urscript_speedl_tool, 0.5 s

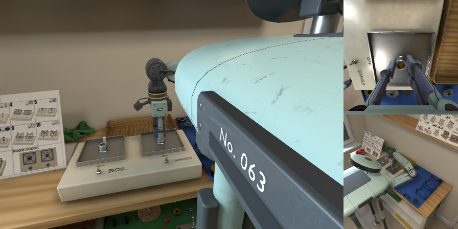R -56 344 619, 0 100 0, -20 0 98, 26. Base. Camera 443, -1 39 92, 100 4 0

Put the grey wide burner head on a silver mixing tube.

speedl(in_tool([0.000, 0.000, -0.001, 0.00, 0.00, 0.00]), a=5)
rq_move(169)
set_base([0.000, 0.000, 0.000])
